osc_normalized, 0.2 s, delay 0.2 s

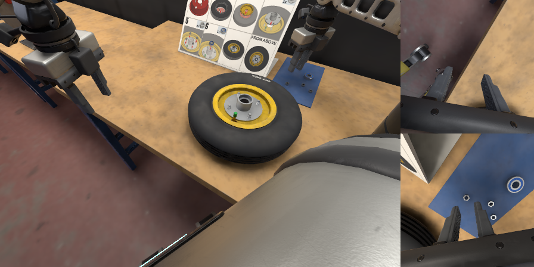R 373 -601 77, 0 0 -100, -21 -98 0, 24. L 466 11 152, 0 0 -100, 65 -76 0, 50. Base. Head -32 54. Camera 102 -39 408, 50 -31 -81, -53 -85 0

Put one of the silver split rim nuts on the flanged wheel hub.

[-0.001, 0.014, -0.151, -0.001, 0.000, 0.060, 0.56, 0.000, 0.000, 0.000, 0.000, 0.000, 0.000, 0.08, 0.000, 0.000, 0.000, 0.000, 0.000]
